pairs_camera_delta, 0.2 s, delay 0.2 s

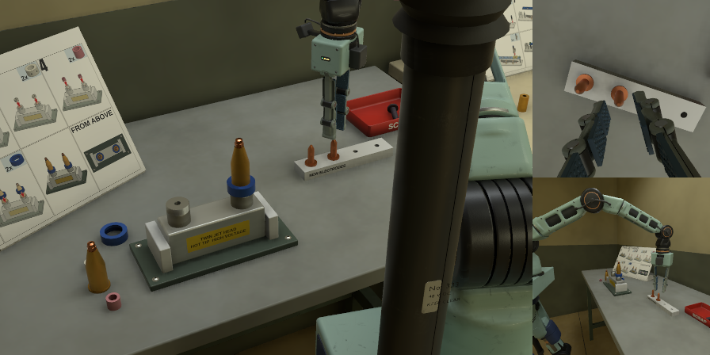R 130 -103 1378, 2 84 55, 51 -48 72, 30. Base. Camera 775, -2 -83 -55

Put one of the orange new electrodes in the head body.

position x=+1 y=+14 z=+4 rotation rx=-0.2 ry=+0.0 rz=+0.2 | base forward=+0 left=+0 turn_left=+0.0
